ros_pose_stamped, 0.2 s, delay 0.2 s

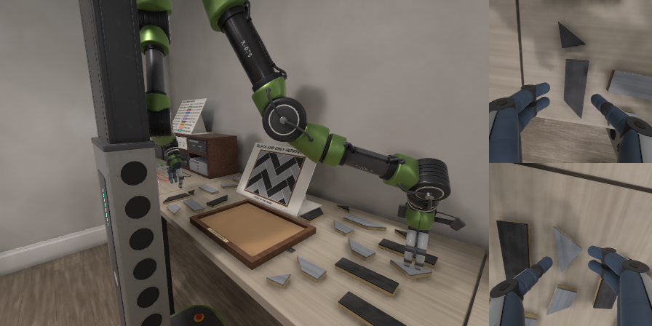R 436 -594 858, -3 -1 -100, -96 -27 3, 51, tips 0 -35 146, 12 33 147, -12 33 147. L 178 353 889, 5 11 -99, 2 -99 -11, 59, tips 0 39 145, 12 -38 146, -12 -38 146. Base. Camera -252 -744 1235, 61 77 -21, 78 -62 -1
right_pose: {position: {x: 0.4355, y: -0.5942, z: 0.8577}, orientation: {x: 0.798, y: -0.603, z: -0.010, w: 0.013}}
right_gripper: {position: 0.0513}
right_thumb: {thumb_x: 0.0000, thumb_y: -0.0351, thumb_z: 0.1455}
right_index: {index_x: 0.0115, index_y: 0.0333, index_z: 0.1469}
right_middle: {middle_x: -0.0115, middle_y: 0.0333, middle_z: 0.1469}
left_pose: {position: {x: 0.1783, y: 0.3529, z: 0.8886}, orientation: {x: -0.998, y: -0.009, z: -0.026, w: 0.054}}
left_gripper: {position: 0.0594}
left_thumb: {thumb_x: 0.0000, thumb_y: 0.0387, thumb_z: 0.1451}
left_index: {index_x: 0.0115, index_y: -0.0378, index_z: 0.1464}
left_middle: {middle_x: -0.0115, middle_y: -0.0378, middle_z: 0.1464}
base: {forward: 0.0000, left: 0.0000, turn_left: 0.000}

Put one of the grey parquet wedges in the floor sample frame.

right_pose: {position: {x: 0.4402, y: -0.5927, z: 0.8284}, orientation: {x: 0.799, y: -0.602, z: -0.009, w: 0.012}}
right_gripper: {position: 0.0514}
right_thumb: {thumb_x: 0.0000, thumb_y: -0.0353, thumb_z: 0.1455}
right_index: {index_x: 0.0115, index_y: 0.0336, index_z: 0.1470}
right_middle: {middle_x: -0.0115, middle_y: 0.0336, middle_z: 0.1470}
left_pose: {position: {x: 0.1780, y: 0.3529, z: 0.8886}, orientation: {x: -0.998, y: -0.009, z: -0.025, w: 0.054}}
left_gripper: {position: 0.0599}
left_thumb: {thumb_x: 0.0000, thumb_y: 0.0390, thumb_z: 0.1451}
left_index: {index_x: 0.0115, index_y: -0.0377, index_z: 0.1465}
left_middle: {middle_x: -0.0115, middle_y: -0.0377, middle_z: 0.1465}
base: {forward: -0.0001, left: 0.0000, turn_left: 0.000}
